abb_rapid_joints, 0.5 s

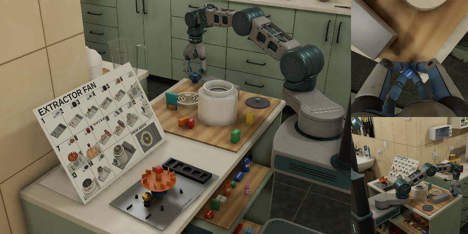R joints 47 -28 61 45 -1 74 -1, 678 -287 41, 0 0 -100, 96 -28 0, 16, tips 0 -17 157, 17 0 157, 0 18 157, -18 0 157. Torso joints 521. Base. Camera -175 1287 797, 46 -75 -47, -86 -51 -1
MoveAbsJ [46.9,-28.5,61.0,45.2,-0.8,73.9,-1.4], vmax, fine, tool0;
g_MoveTo 15.9;
Set_thumb [0.0,-16.9,157.0];
Set_index [16.7,0.0,157.0];
Set_middle [0.0,18.0,157.3];
Set_ring [-18.4,0.0,156.6];
Set_torso [520.8];
Set_base [0.0,0.0,0.0];

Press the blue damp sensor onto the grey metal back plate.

MoveAbsJ [45.7,-27.1,58.1,43.5,-1.1,78.5,-1.3], vmax, fine, tool0;
g_MoveTo 0.9;
Set_thumb [0.0,-2.1,149.0];
Set_index [-5.6,0.0,143.9];
Set_middle [0.0,-5.9,143.1];
Set_ring [3.1,0.0,144.0];
Set_torso [519.1];
